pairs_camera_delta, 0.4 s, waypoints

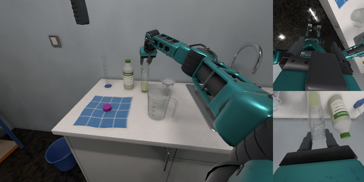R 60 -197 751, -10 37 92, -99 8 -14, 45. L -112 -79 108, 0 83 55, 81 -32 49, 94. Camera 440, 0 -86 -51

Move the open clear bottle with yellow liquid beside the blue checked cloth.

R: position x=-41 y=+43 z=-98 rotation rx=+0.1 ry=-12.8 rz=-7.5 grip=-10 | L: position x=+16 y=+45 z=+83 rotation rx=+19.9 ry=+13.6 rz=+9.1
